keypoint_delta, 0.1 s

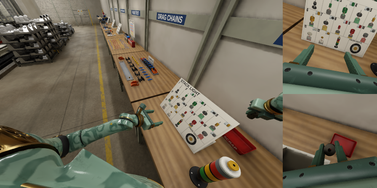R 598 423 295, 30 89 35, 77 -1 -64, 27. L 91 500 328, 80 43 42, 46 -1 -89, 83. Base. Camera 669, 0 68 73, 100 0 0

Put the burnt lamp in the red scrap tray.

R500500499521499483480499517 L500500499500499500500499500 B503501505
